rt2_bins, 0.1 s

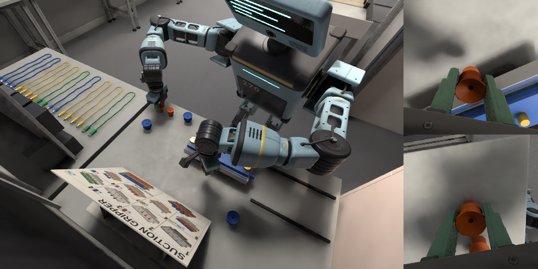R 435 -357 27, 0 0 -100, -96 -29 0, 32. L 559 50 94, -1 0 -100, -47 -88 0, 32. Base. Camera 807 221 729, -45 -36 -82, -66 75 3

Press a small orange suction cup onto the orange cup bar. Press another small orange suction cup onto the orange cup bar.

0 128 128 128 128 128 128 201 116 131 139 128 128 131 202 128 128 128
